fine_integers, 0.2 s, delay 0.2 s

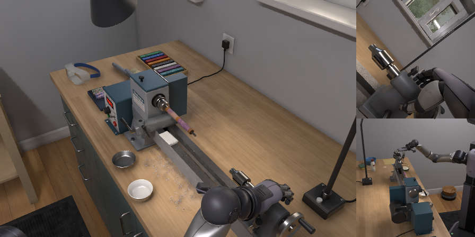R 329 -655 227, 29 -28 -91, 65 -64 41, 55, tips 13 5 105, 18 74 106, 3 73 106, -10 74 102. Camera -163 -558 817, 78 18 -60, 22 -98 0
32948,-65536,22708,25354,10587,2270,5540,1292,537,10479,1767,7350,10551,350,7325,10563,-1036,7358,10225

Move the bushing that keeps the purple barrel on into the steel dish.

31553,-63976,27413,25402,10476,2257,7327,1289,-436,10484,1767,8302,10557,347,7885,10572,-1040,8119,10240
